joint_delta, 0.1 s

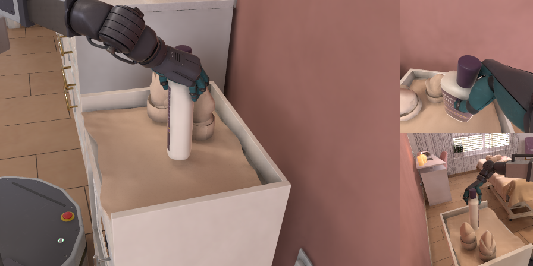R joints 97 88 90 44 -69 -34, 130 -627 216, 43 17 -89, 45 -89 5, 53, tips 15 9 123, 21 78 123, 3 77 123, -13 75 119, -27 72 108. Torso joints 635. Camera -680 -1022 708, 76 32 -57, 43 -90 7

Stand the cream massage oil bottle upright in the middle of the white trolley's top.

R501496473501499497486t502534490i500482497m501486496r501493499l500500500
